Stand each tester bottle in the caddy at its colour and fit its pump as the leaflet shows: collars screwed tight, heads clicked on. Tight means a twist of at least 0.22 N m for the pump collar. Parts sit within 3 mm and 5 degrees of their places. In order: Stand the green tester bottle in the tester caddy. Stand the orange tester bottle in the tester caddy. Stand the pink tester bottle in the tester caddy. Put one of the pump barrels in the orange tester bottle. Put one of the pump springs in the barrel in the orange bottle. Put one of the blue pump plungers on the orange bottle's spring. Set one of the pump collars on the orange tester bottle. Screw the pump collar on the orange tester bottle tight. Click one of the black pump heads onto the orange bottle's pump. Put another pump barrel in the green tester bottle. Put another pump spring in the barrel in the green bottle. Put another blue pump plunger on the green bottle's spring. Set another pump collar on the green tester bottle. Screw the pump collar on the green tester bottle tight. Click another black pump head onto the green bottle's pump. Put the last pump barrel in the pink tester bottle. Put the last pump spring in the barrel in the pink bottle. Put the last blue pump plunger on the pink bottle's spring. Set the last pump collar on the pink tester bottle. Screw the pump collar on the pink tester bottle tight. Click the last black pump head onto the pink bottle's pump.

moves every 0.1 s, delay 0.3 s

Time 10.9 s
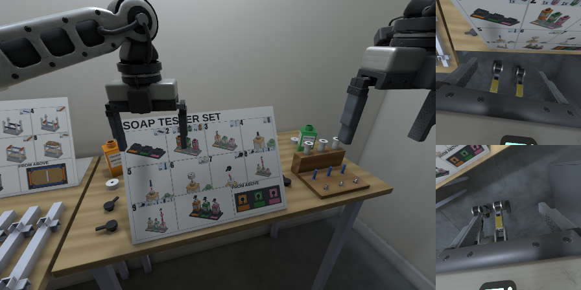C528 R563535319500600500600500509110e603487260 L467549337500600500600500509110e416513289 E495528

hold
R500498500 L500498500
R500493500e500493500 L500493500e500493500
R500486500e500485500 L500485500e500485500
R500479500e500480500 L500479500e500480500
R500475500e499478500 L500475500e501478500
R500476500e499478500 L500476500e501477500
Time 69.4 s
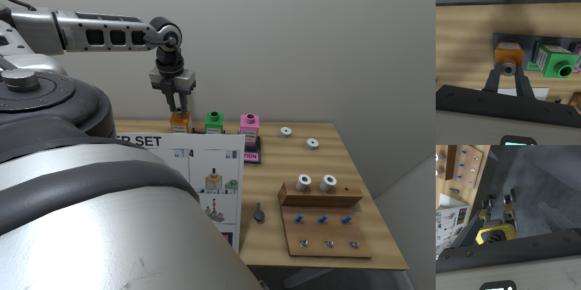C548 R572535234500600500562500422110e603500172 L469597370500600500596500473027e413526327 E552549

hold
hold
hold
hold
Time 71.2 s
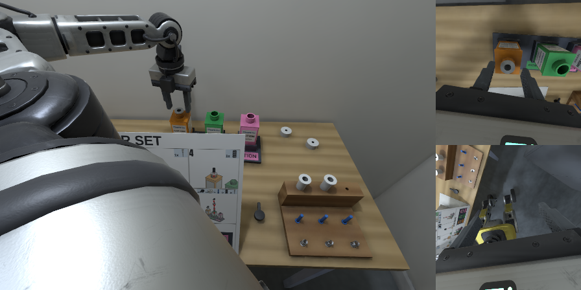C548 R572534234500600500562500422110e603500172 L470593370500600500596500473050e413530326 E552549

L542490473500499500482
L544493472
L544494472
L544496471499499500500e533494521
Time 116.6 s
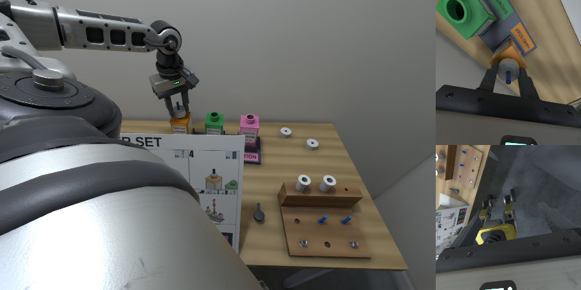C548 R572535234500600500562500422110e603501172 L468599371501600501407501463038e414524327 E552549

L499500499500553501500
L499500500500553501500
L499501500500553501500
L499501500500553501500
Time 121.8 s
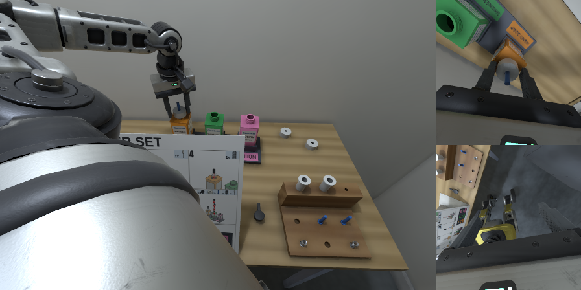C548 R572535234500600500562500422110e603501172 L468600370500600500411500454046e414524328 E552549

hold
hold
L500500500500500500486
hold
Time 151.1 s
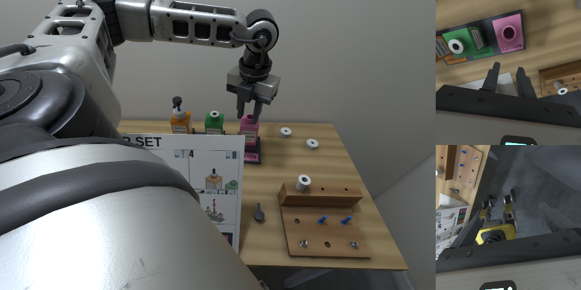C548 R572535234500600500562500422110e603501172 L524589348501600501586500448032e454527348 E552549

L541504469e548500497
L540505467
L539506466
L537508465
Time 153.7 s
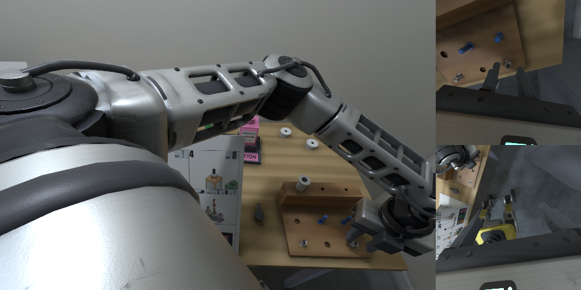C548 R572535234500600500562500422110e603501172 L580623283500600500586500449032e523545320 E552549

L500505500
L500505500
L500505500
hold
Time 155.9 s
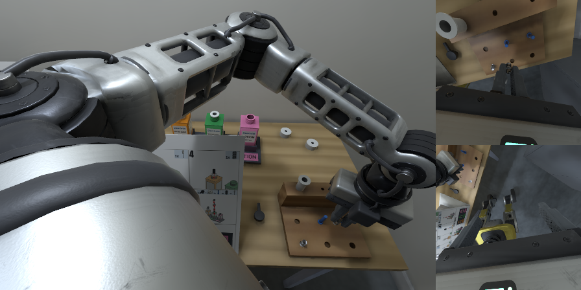C548 R572535234500600500562500422110e603501172 L560604292501600500586499448011e504532339 E552549

L464485534
L465487537
L467489538e447492507
L468490539e450493502
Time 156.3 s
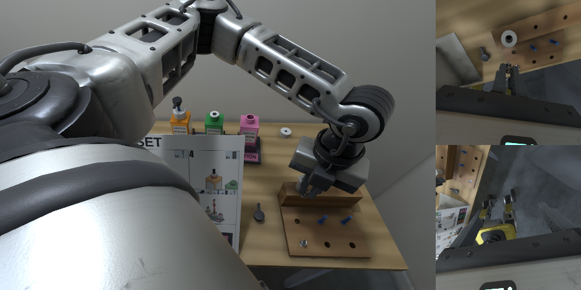C548 R572535234500600500562500422110e603501172 L543596304501600500586499448011e482527348 E552549

L468490540
L469491541
L471493541
L472494542
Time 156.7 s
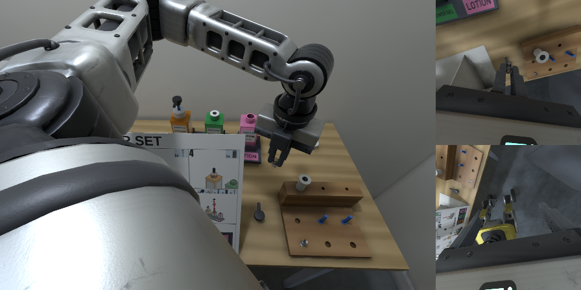C548 R572535234500600500562500422110e603500172 L528590321501600500586499448011e459524349 E552549

L472494542
L471495542
L471496543
L472498542
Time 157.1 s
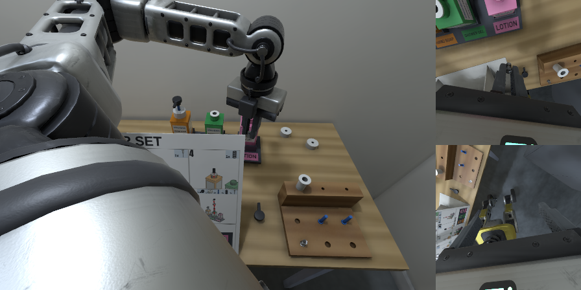C548 R572535234500600500562500422110e603501172 L515587340500600500586499448011e441526345 E552549

L473501539
L478506533
L483509526
L491511514
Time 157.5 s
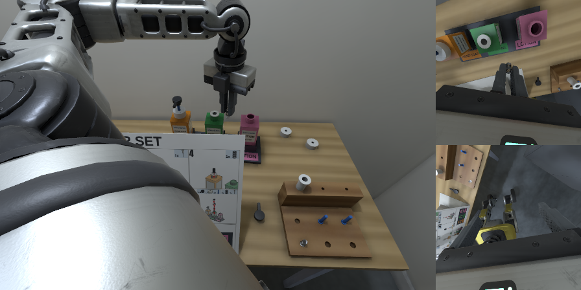C548 R572535234500600500562500422110e603501172 L502585358500600499586499448011e431528341 E552549

L497511504
L500507500500500500500
hold
hold
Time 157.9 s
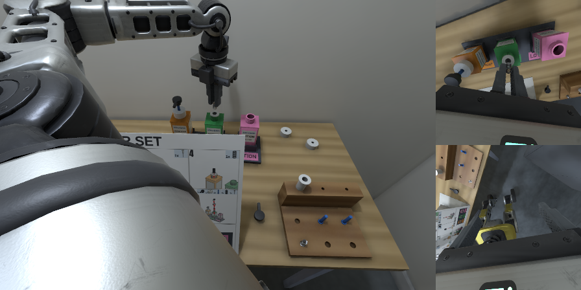C548 R572535234500600500562500422110e603500172 L496589367500600500586500448011e430528340 E552549

L500501500
L500503500
L500504499
L500505499
L500505500
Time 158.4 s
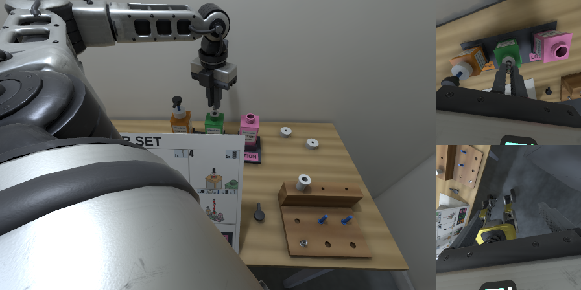C548 R572535234500600500562500422110e603500172 L496591367500600500586500448011e430529340 E552549

L500504500
L500504500
L500504500
L500504500
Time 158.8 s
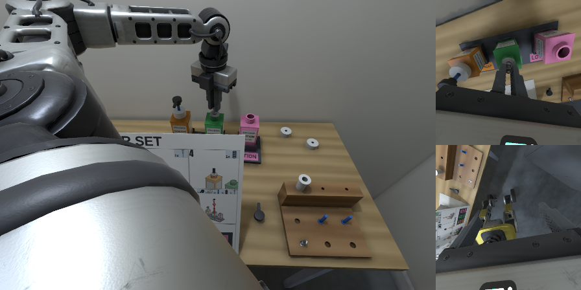C548 R572535234500600500562500422110e603500172 L496593367500600500586500448011e430529340 E552549

L500504500
L500504500
L500504500
L500504500
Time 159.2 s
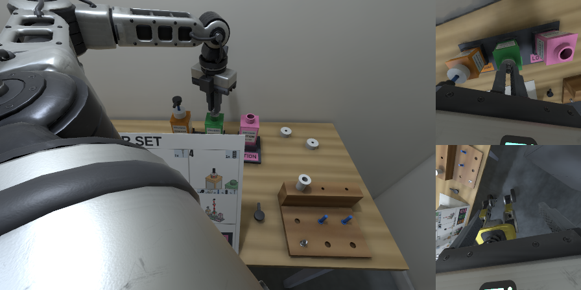C548 R572535234500600500562500422110e603500172 L496595367500600500586500448011e430529340 E552549

L500503500
hold
hold
hold
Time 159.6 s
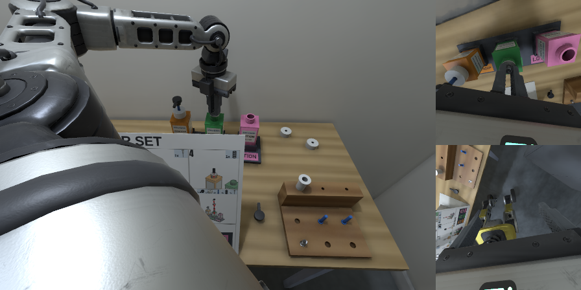C548 R572535234500600500562500422110e603500172 L496597367500600500586500448011e430529340 E552549

L500500500501500500521
hold
hold
hold
hold
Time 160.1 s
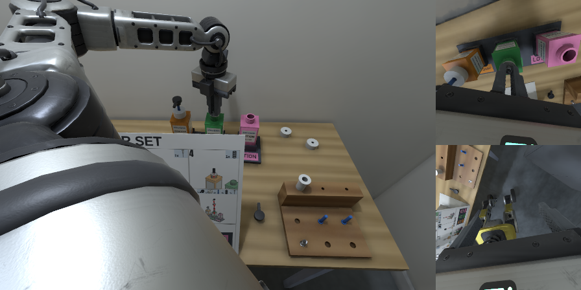C548 R572535234500600500562500422110e603500172 L496597367500600500586500448030e430529340 E552549

hold
hold
R499508507500505500460 L500490500
R498518515500510500460 L503479500
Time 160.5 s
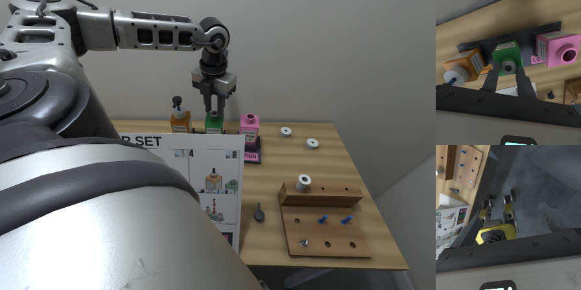C548 R572535234500600500562500422110e603500172 L496597367500600500586500448032e430529340 E552549

R498528523500515500460 L512471500e509493504
R497534529500520500460 L523467499499500501500e518490508
R497538532500522500461 L531468499e527488512
R497539533501522500500 L534472499
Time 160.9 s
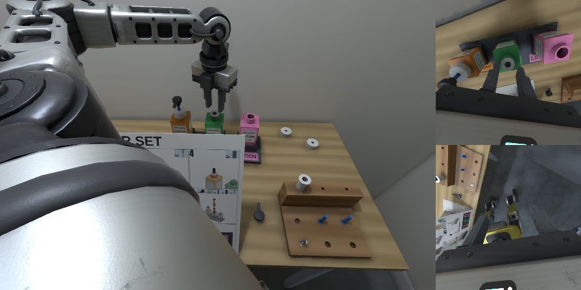C548 R571542240500600500551499414070e605501178 L498589367500600501586500448032e431528341 E552549

R497539534501523500500 L530478499
R497539533501523500500e500507535 L525483499
R496538534501523500500 L518488499
R497538534501523500500 L511492499
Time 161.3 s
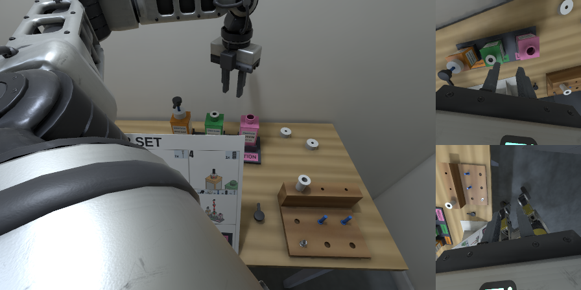C548 R570560254500600499519499402031e606504192 L512577367499600500586500449032e443524345 E552549

R497539534501523500500 L505497500
R497539534501523499500
R496539533501523499500 L500500500
R496540532501523500500
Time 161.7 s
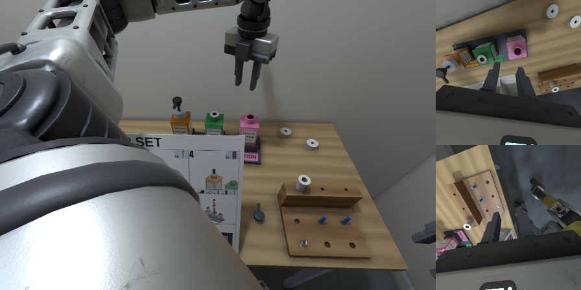C548 R568577269500600499484499401031e605510208 L517573367499600500586500449032e448522347 E552549

R498540532501523500500
R498540531501523500500e487523530
R497540530501522500500e485521528
R497539527501521500500e485524525
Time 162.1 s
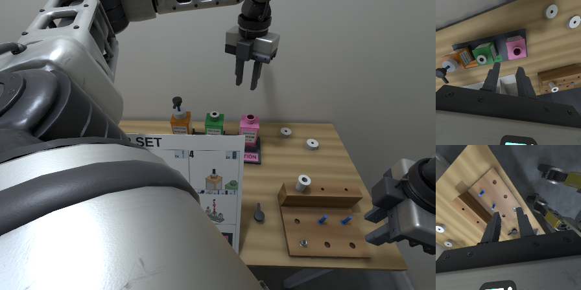C548 R567595283500600499451499413031e601519223 L518573366499600500586500449032e449522347 E552549

R498534522501518500500
R499528515501514499500
R500522508501508499500
R500514504
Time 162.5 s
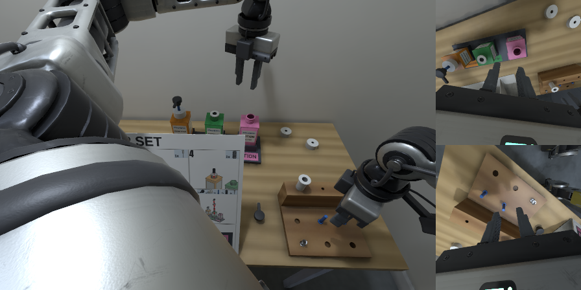C548 R565611294500600499427499432031e594530234 L518573366500600500586500449032e448522347 E552549

R501507501
R501502500500500500500
hold
hold
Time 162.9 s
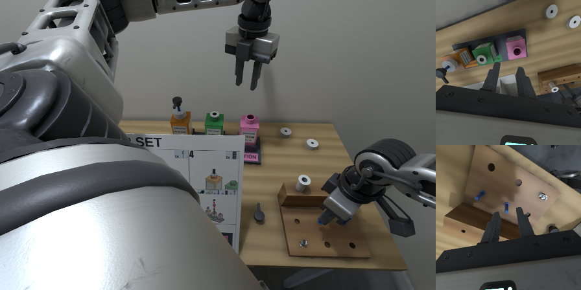C548 R565618297500600500422500437031e592534236 L517573366499600500586500449032e448522347 E552549

hold
R500501501
R501503501
R501504501
R501504501
R501504501
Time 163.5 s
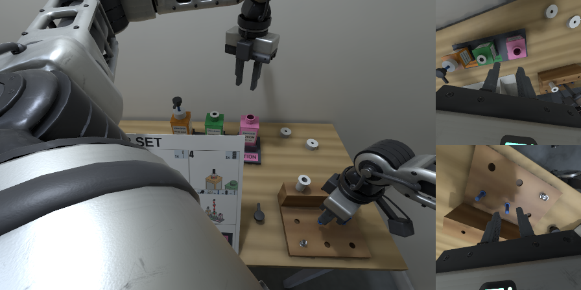C548 R565619297500600500422500437031e592534237 L517573367499600500586500449032e448522347 E552549

R500505501
R500505501500500501500
R500505501
R500505500
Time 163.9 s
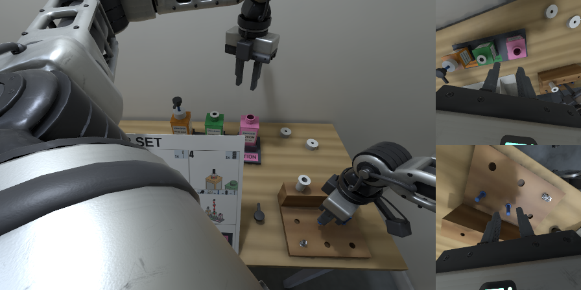C548 R566620297500600500422500437031e592535237 L517573367499600500586500449032e448522347 E552549

R500505500
R500504500
hold
R500501500
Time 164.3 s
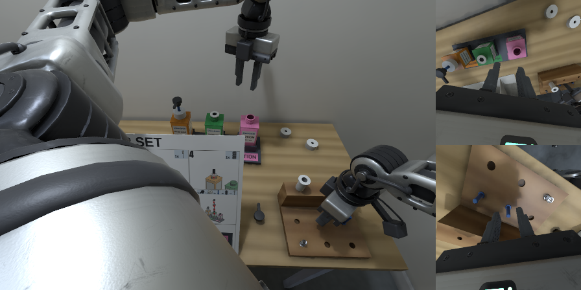C548 R566623297500600500422500437031e591537237 L517573367499600500586500449032e448522347 E552549

R500500500500500500470
R500500500
hold
hold
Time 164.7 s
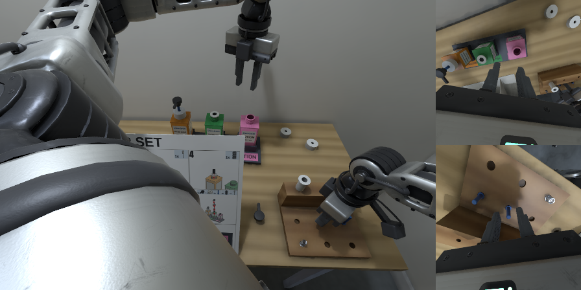C548 R566624297500600500422500437031e591538237 L517573366499600500586500449032e448522347 E552549

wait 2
R501490499
R503479497
R512473491
R521470484
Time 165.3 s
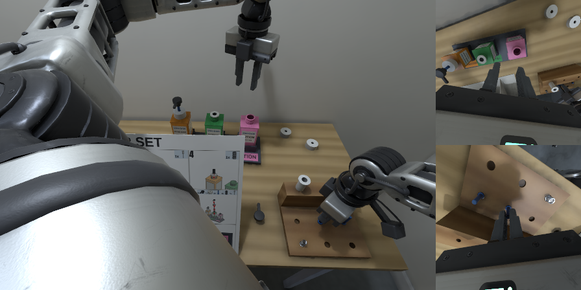C548 R566624297500600500422500437007e591538237 L517573366499600500586500449032e448522347 E552549

R528470479
R532472475
R534474474
R534475474500499500500
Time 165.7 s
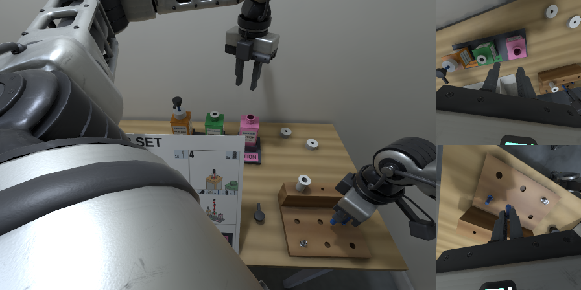C548 R572611292500600500422500437007e599528228 L517573366499600500586500449032e448522347 E552549

R534476474
R535477474
R535477473e507485467
R535477474
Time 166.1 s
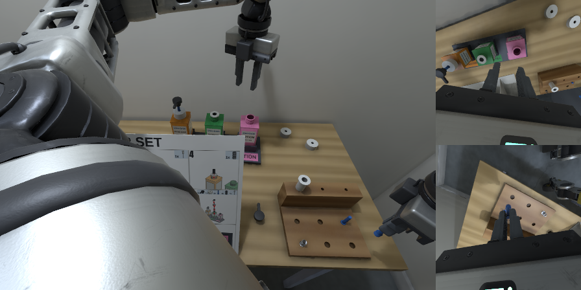C548 R586600282500600501423500437007e605523216 L517573366499600500586500449032e448522347 E552549

R534478475499499499500
R533479476
R528482480
R522486484
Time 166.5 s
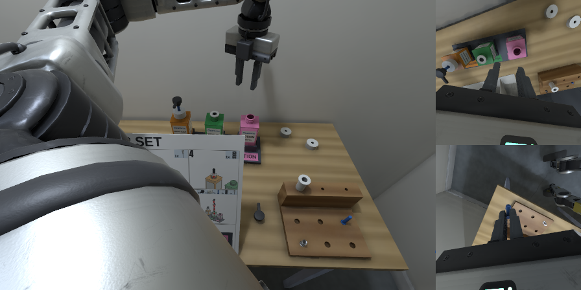C548 R603589269500600501423500436007e609516198 L517573366499600500586500449032e449522347 E552549

R515491489
R510494493
R505497497
R502499499
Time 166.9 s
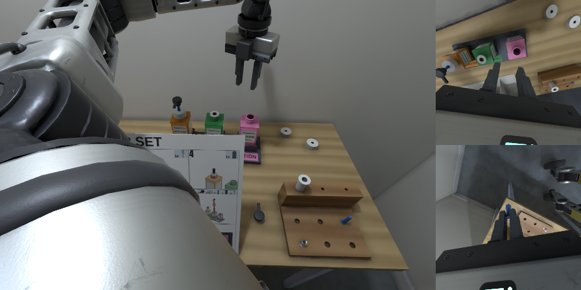C548 R614581261500600500423500436007e609514190 L517573367499600500586500449032e448522347 E552549

hold
hold
hold
B500500504
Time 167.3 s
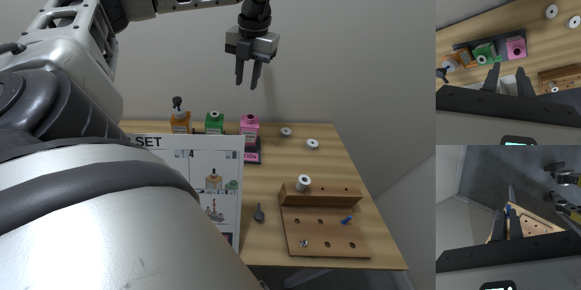C548 R616580260500600500423500436007e609514189 L517573366499600500586500449032e449522347 E552549

B500500511
B500500518
B500500526
R499500501 B500500533
L499500500 B500500540
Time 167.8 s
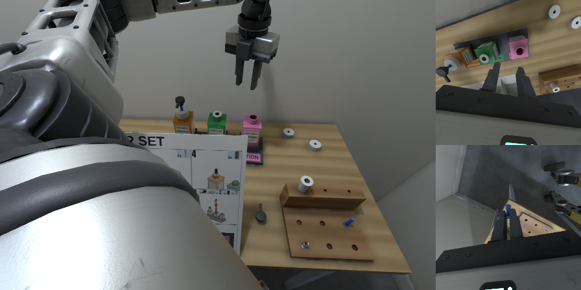C548 R616580260501600500423500436007e609514189 L517573366499600500586500449032e448522347 E552549

B500500546
B500500553
B500500558
L499500500 B500500563
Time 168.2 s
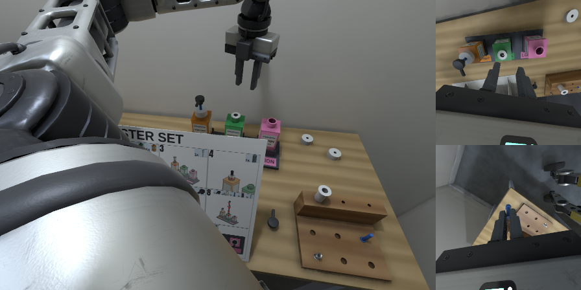C548 R616580260500600500423500436007e609514189 L517573366499600500586500449032e448522347 E552549

B500500568
R500500501 L499500500500499500500 B500500572
B500500575
B500500578
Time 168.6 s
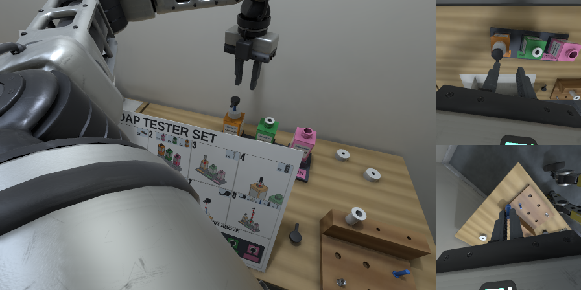C548 R616580260500600500423500436007e609514189 L517573366499600500586500449032e448522347 E552549

B500500580
B500500581
B500500581
B500500581
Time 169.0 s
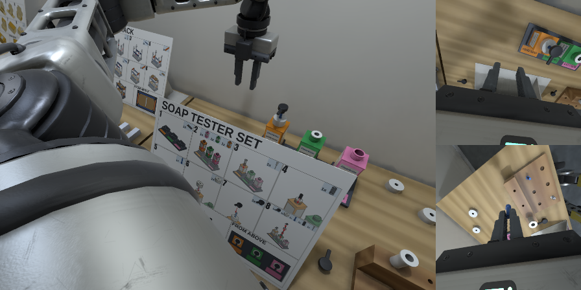C548 R616580260500600500423500436007e609514189 L517573366500600500586500449032e448522347 E552549

B500500581
B500500580
B500500577
B500500574
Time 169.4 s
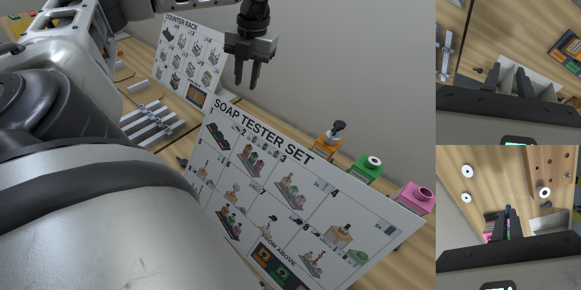C548 R616580260500600500423500436007e608514186 L517573366500600500586500449032e452522348 E552549

B500500570
B500500566
B500500562
B500500556
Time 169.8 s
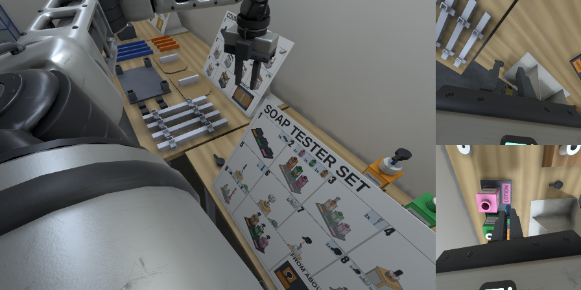C548 R616580260500600500423500436007e609514189 L517573366500600500586500449032e448522347 E552549

R500500499 L501500500 B500500550
B500500544
B500500538
B500500531
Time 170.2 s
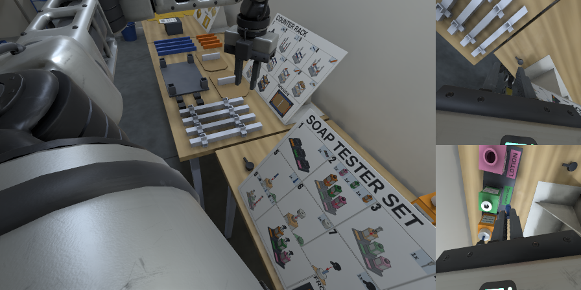C548 R616580260501600500423500436007e609514189 L517573366500600500586500449032e448522347 E552549

B500500523
R500500499 L501500500500501500500 B500500515
B500500508
R501500499 L501500499
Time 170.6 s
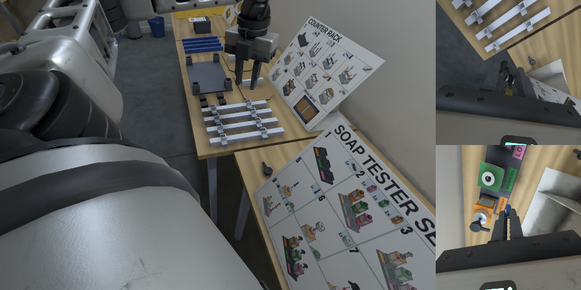C548 R616580260501600500423500436007e609514189 L517573366500600500586500449032e448522347 E552549

hold
hold
hold
E499500
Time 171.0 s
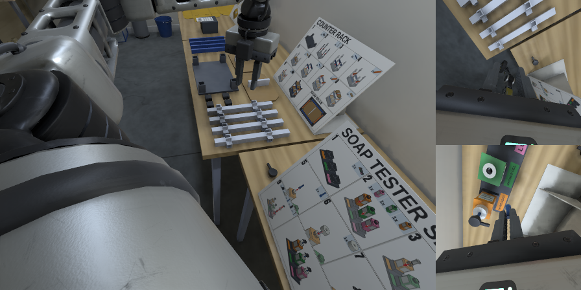C548 R616580260501600500423500436007e609514189 L518573366500600500586500449032e448522347 E552549

E485500
E459500
E425500
E394500
E370500
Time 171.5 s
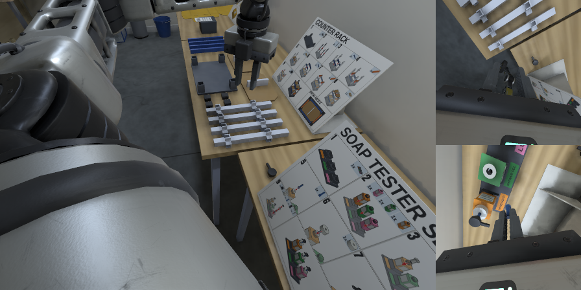C548 R616580261501600500424500435007e610514190 L516573367500600500587500450032e447522346 E551549

E357500
E355500
E364500
E384500
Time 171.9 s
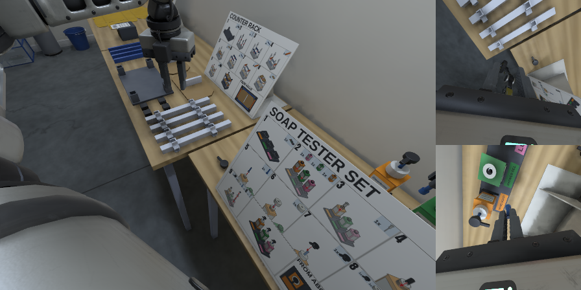C548 R588580312500600500463500407007e615514246 L450573359500600500600500496032e399522308 E523549

E414500
E449500
hold
hold
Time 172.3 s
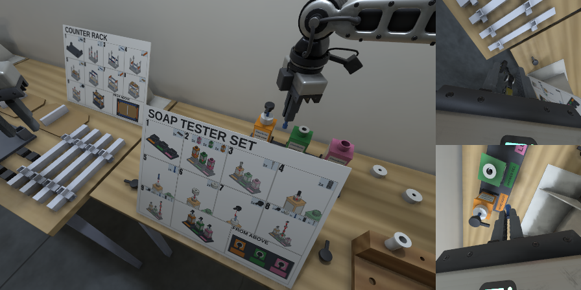C548 R529580347500600500520500402007e588514307 L388573311500600500586500551032e372522241 E490549

hold
hold
hold
hold
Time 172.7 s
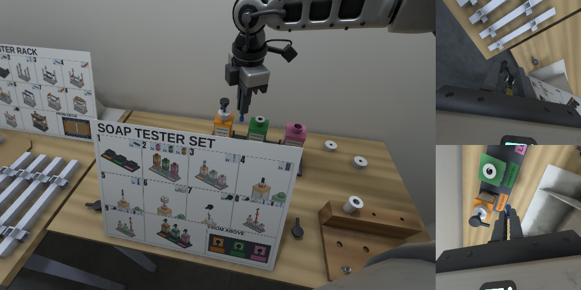C548 R514580350500600500532500405007e577514317 L379573296500600500579500561032e372522225 E483549

R508499506
R518499514500499500500
R527501520
R531503523500499500500
R528508520500499500500
